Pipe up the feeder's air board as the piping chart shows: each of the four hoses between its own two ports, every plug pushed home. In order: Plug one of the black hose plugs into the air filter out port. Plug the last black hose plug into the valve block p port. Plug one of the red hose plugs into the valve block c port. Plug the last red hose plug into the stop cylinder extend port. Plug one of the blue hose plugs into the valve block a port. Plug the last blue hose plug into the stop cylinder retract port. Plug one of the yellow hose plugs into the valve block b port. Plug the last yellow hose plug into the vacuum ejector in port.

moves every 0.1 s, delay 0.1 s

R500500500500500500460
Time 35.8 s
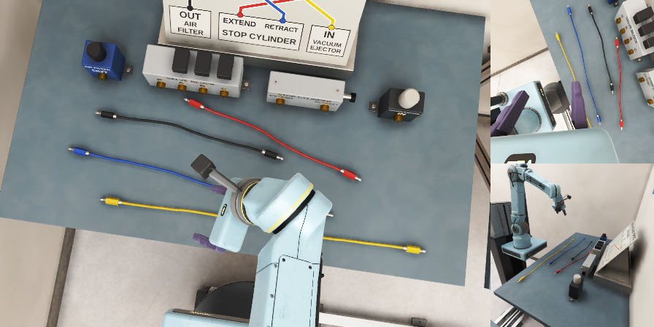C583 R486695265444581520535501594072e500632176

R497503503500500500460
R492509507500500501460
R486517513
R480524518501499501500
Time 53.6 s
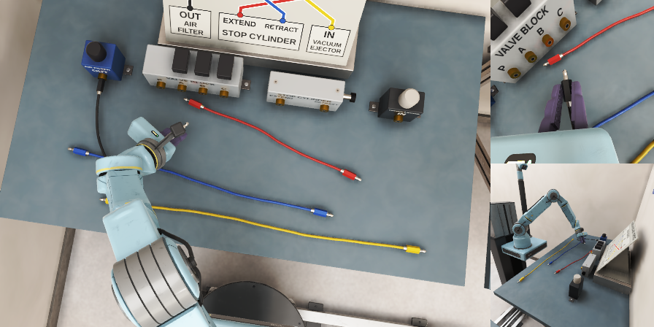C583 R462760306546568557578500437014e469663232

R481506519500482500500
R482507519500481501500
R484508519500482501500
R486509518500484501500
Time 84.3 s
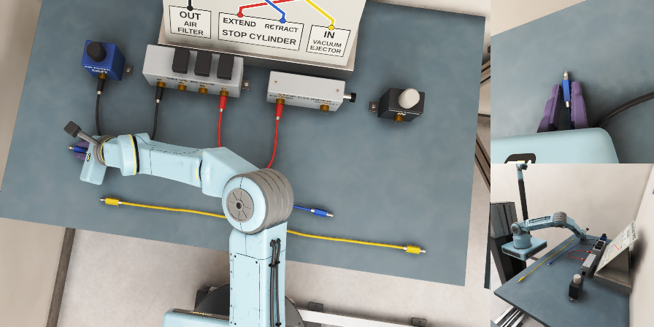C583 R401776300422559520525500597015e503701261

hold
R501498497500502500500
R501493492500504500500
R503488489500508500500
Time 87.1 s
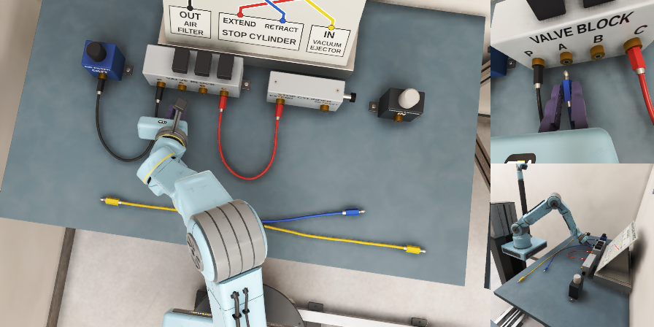C583 R462768321512559580599500485014e491671245

hold
R500501501
hold
hold
hold
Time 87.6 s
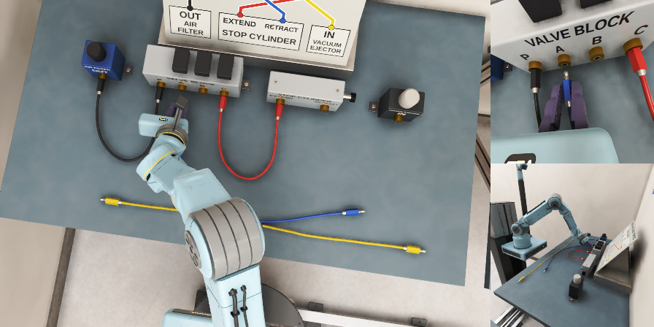C583 R462768322513559580599500484014e490672245

hold
hold
R500499504499500500500
R500499507
R501500507499500500500
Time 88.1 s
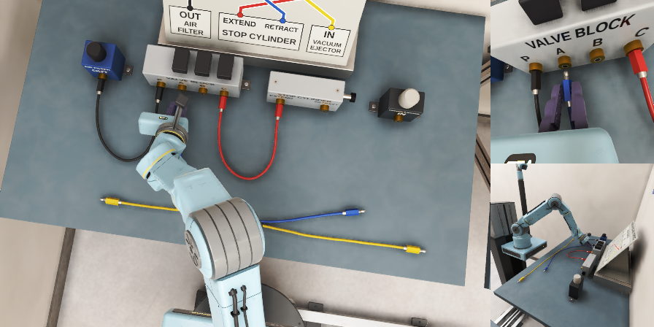C583 R463768323513560579599500484014e490672246

R501500505
R501500506
R501500507
R501500509
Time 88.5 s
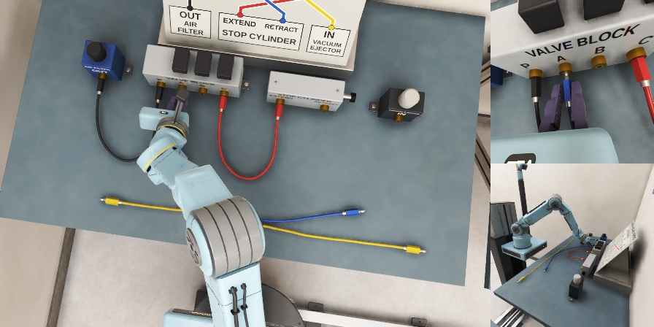C583 R463768326513560579599500484014e491673246

R501500511
R502500512
R502500513
R502500514
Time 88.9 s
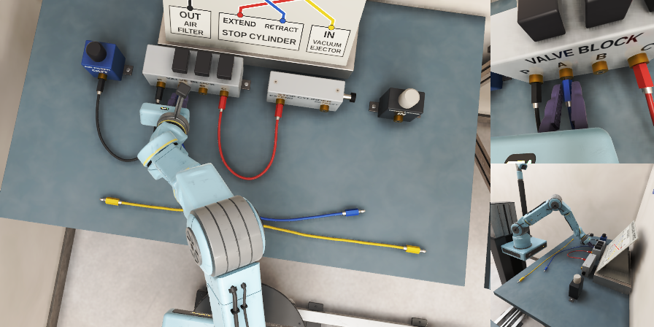C583 R463768328512561578599500485014e491674247

hold
R501500510
R501500509
R500500504
R500500499
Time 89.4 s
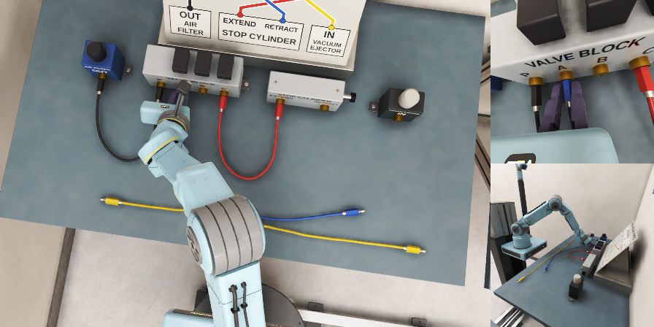C583 R463768328512561578599500485014e491674247

R499500498
hold
hold
R500500498500500500516
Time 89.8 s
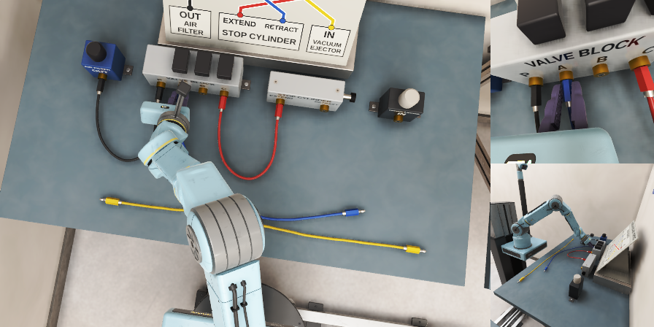C583 R463768328513560579599500484014e491674247

hold
R499499498
hold
R500496498499501501500
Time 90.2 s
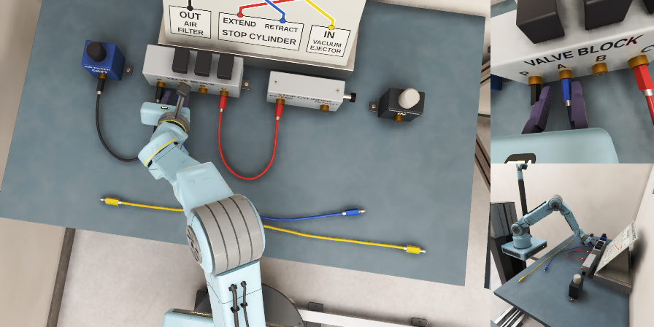C583 R464768328513560579599500484030e491674247

R503490495498504501500
R510484489497507500500
R517482483496511501500
R525485478494514502500
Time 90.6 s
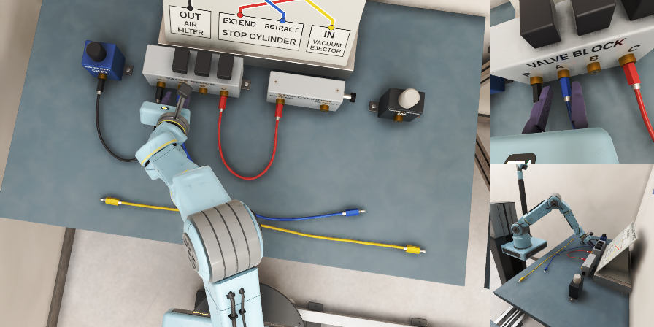C583 R466763324518563576597500477030e490667242

R533489473493516502500
R538494470493516502500
R540498469493517502500
R543501467493517503500
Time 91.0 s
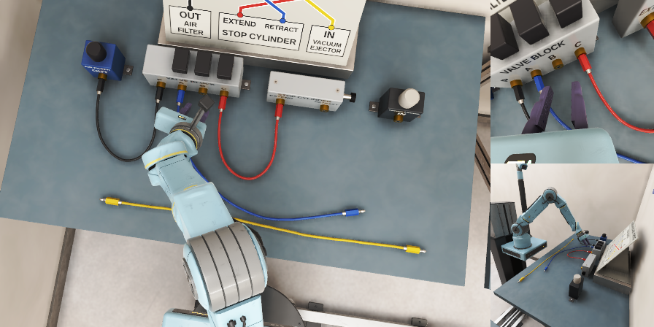C583 R480759312532570564589501455030e492659234

R543502467494517503500e516487486
R544502467495517503500e517488487
R543502467496516503500e515488487
R543502466496516503500e514489487
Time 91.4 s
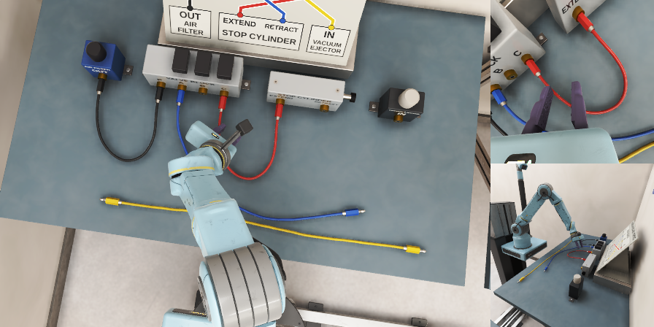C583 R499759298542577549575501434030e499653227

R542502467496516503500e514491487
R543502467497516502500e514491487
R542502468498515501500e513493488
R541503468499515501500e513493489
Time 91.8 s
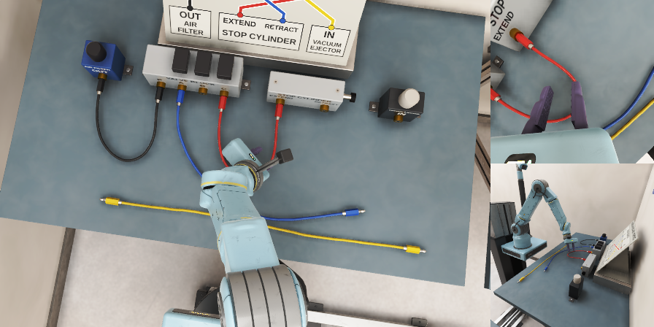C583 R517760283549580535558500418030e505649222

R541503467499516501500
R541503467499516501500
R541505468500515500500
R540507470500515500500
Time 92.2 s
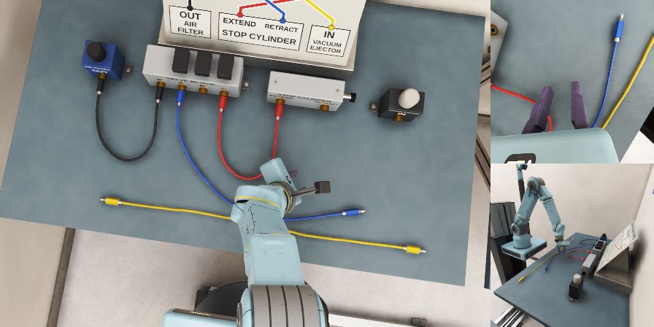C583 R535761268554581522537500407030e510647218

R536508474500515500500
R530509479500513500500
R523510485500511500500e514506506
R516510491499508500500
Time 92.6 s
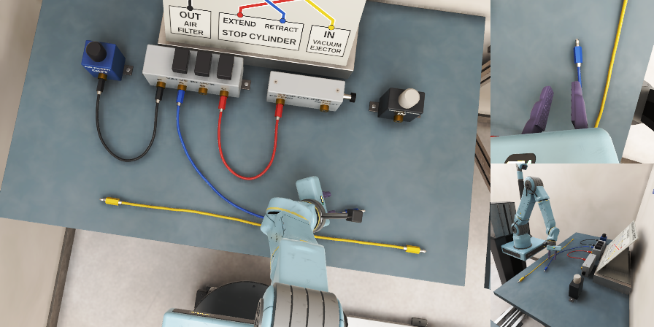C583 R550765257557581511517501402030e516649219

R509509496499505500500
R504506499500503500500
hold
R501501500
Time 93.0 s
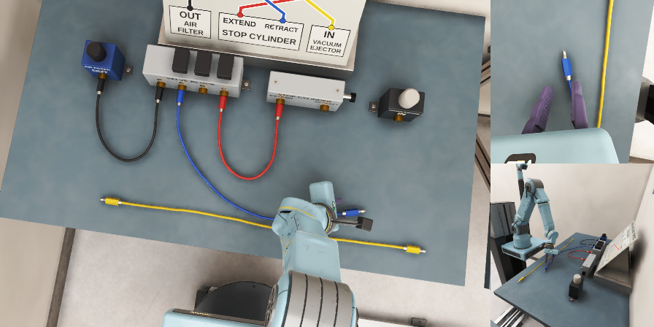C583 R553768256558581506510500401030e518651221

hold
hold
hold
R506503500
R513506501
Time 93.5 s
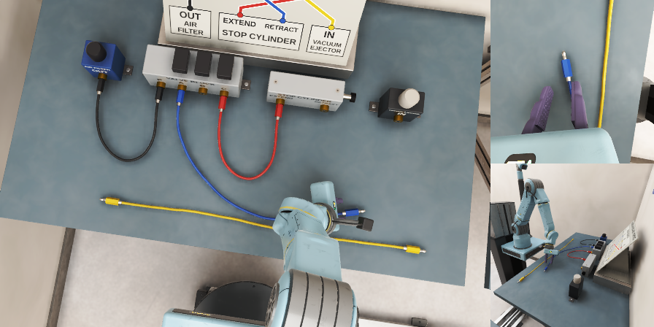C583 R554768256558581506510500401030e518651222

R516509501
R515510501
R513510501500499500500
R509510501
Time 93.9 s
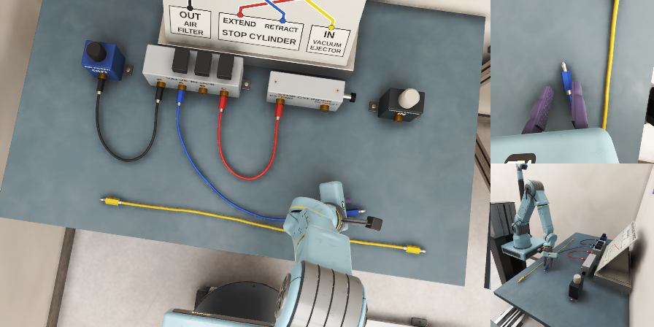C583 R560772256558581506510500401030e523655225

R505507501
R503505501
hold
hold
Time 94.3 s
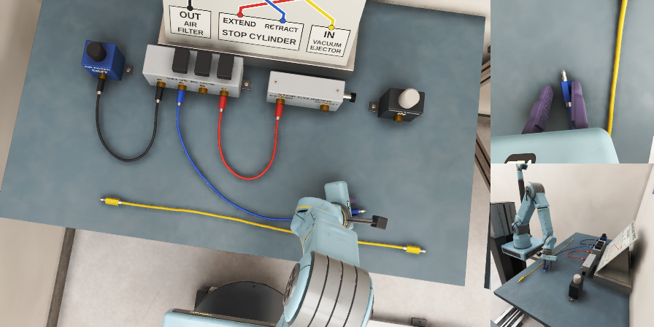C583 R562775256558582506511500401030e524656226

R500500500
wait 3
R500500500500500500470
hold
hold
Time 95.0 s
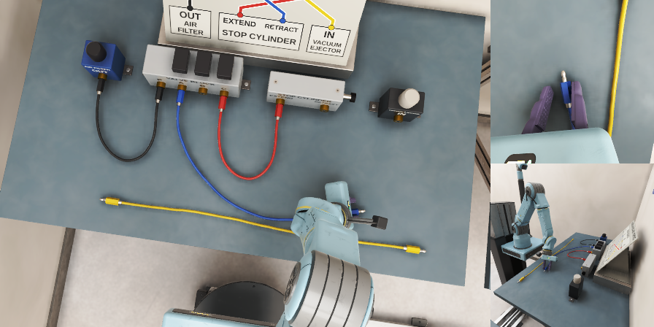C583 R563775256558581506511500401024e524656226

hold
hold
hold
R500495500500498500500
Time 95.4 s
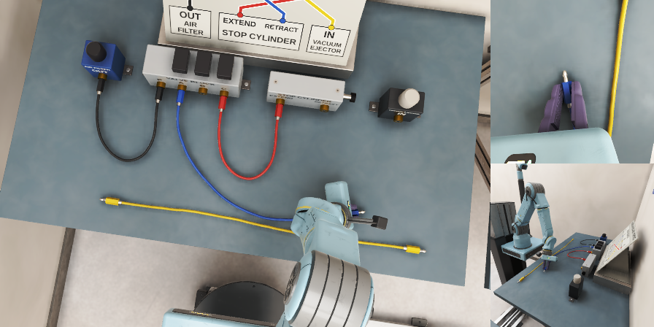C583 R563775256558581506511500401014e524656226

R500486501500495500500
R498479505500491500500
R496475511500487500500
R495477517500484500500
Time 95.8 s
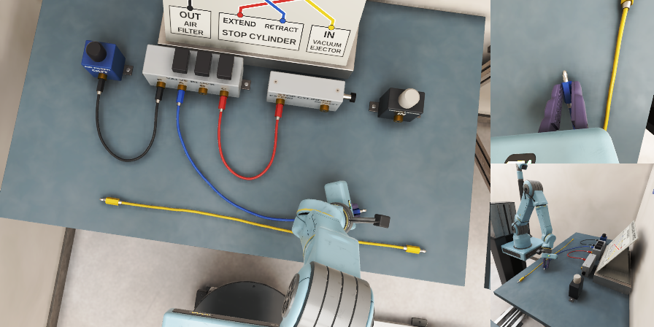C583 R562769258557581512521500402014e522651219

R493482520501482500500
R492488524500481500500
R490491526500481500500
R490494528500481500500e506500497
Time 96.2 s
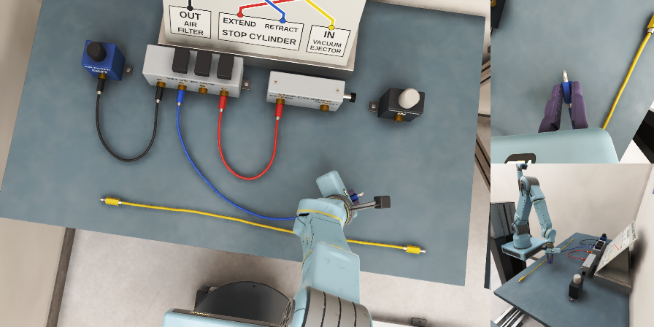C583 R559762267552581527547500412014e521648215

R490496528501481500500
R490498528501481501500
R488499529500480501500
R488501529500480500500
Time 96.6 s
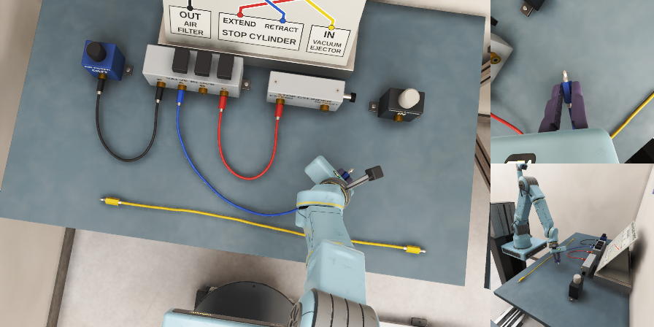C583 R555760279541581541570500429014e524649216

R488503529500481500500
R489504529501481500500
R489505529501481500500
R490508529500481501500
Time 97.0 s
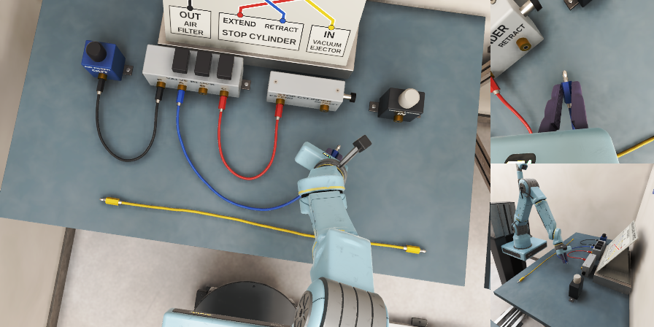C583 R549762292528581551588500452014e529653220

R490510528500482501500
R493509525501485500500
R496509522501488500500
R497508517500491500500
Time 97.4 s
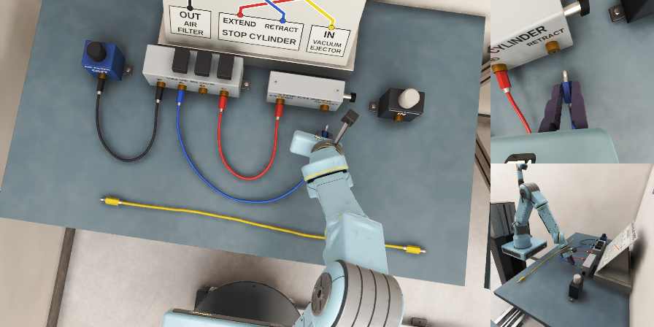C583 R546766304515581556597500475014e535660225

R499507512500493500500
R500504507
R500502503500498500500
hold
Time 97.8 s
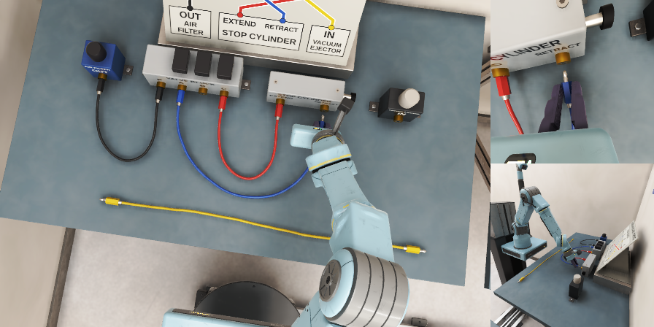C583 R546769309510581557599500483014e537663227

R501500500
hold
hold
hold
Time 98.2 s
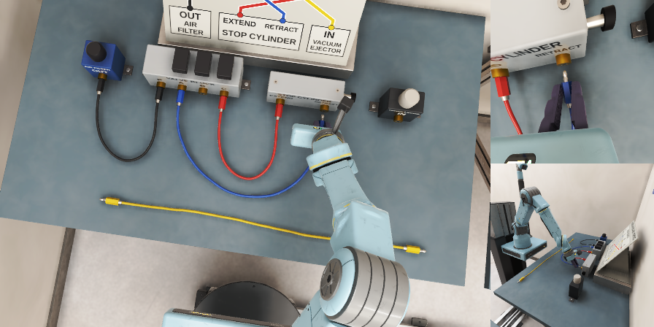C583 R546769309509581557599500484014e537663227

hold
R501500503499500501500
R502500506498500501500
R502500506
R501500504
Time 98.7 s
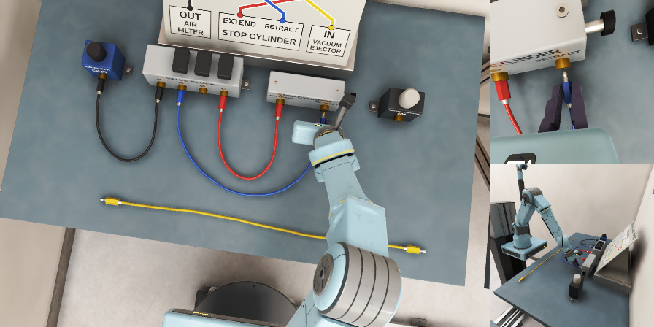C583 R546769311509582556599500484014e534663229

R501500505
R501501507
R501500509
R502501511
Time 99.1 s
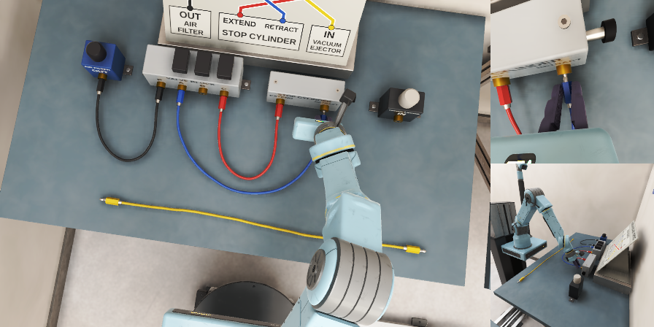C583 R547768313508583556599500484014e532664231

R502501512
R502501513
R502501513
R502501510
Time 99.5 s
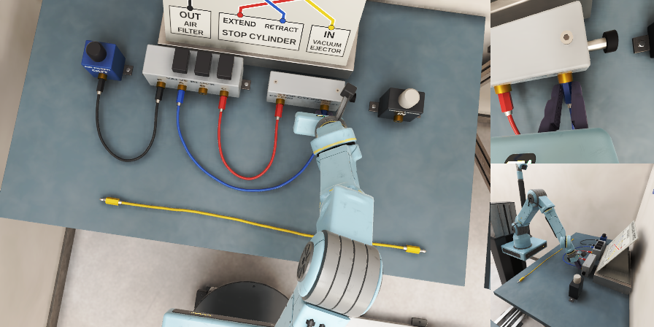C583 R547768315508583555599500485014e529665234

hold
R502501509
R501501504
R500501499
R500500498
